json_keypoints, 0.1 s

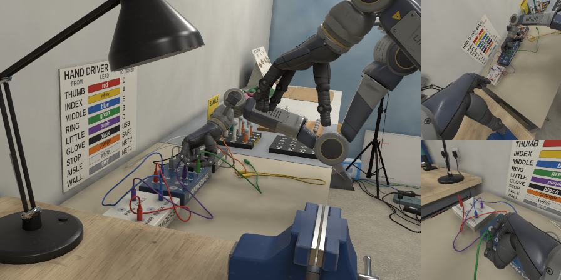R 595 -216 87, 0 60 -80, 100 -1 0, 1, tips 18 35 106, 19 57 108, 7 45 63, -10 43 56, -22 42 51. L 480 168 338, 5 2 -100, -59 81 -2, 96, tips 15 12 123, 21 -106 124, 4 -106 125, -13 -107 122, -28 -104 102. Base. Camera 745 901 500, -15 -95 -28, -99 14 6
{"right": {"points": [594.5, -287.6, 183.6, 584.5, -215.9, 87.3, 605.6, -216.0, 87.4], "thumb": [17.6, 34.6, 106.4], "index": [19.3, 56.5, 108.3], "middle": [6.6, 45.1, 62.8], "ring": [-10.0, 43.3, 55.6], "little": [-21.9, 41.6, 50.7]}, "left": {"points": [473.6, 166.4, 458.2, 445.6, 215.1, 337.4, 513.9, 121.3, 339.4], "thumb": [15.1, 12.0, 123.1], "index": [21.1, -105.7, 124.2], "middle": [4.0, -106.2, 125.3], "ring": [-12.5, -106.9, 121.5], "little": [-28.1, -104.4, 102.2]}, "base": [0.0, 0.0, 0.000]}

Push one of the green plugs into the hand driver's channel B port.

{"right": {"points": [603.5, -292.2, 174.8, 593.7, -220.3, 78.7, 613.7, -220.4, 78.7], "thumb": [17.6, 40.6, 104.4], "index": [19.3, 50.5, 105.3], "middle": [6.5, 44.8, 63.0], "ring": [-10.4, 42.8, 55.7], "little": [-21.2, 40.8, 51.2]}, "left": {"points": [474.1, 166.1, 458.1, 446.0, 214.7, 337.2, 514.4, 121.0, 339.3]}, "base": [-0.1, 0.1, 0.000]}
